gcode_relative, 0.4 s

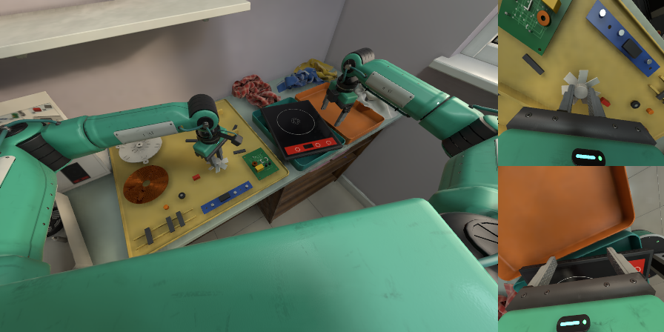R 619 -470 885, 0 0 -100, -100 -7 0, 100. L 488 31 869, 0 0 -100, -73 68 0, 26. Base. Camera 125 -16 1357, 54 -11 -83, -20 -98 0

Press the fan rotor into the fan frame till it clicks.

T2 G91 G1 X-15.2 Y82.6 Z21.7 A0.0 B-0.1 C-3.3 S0.0
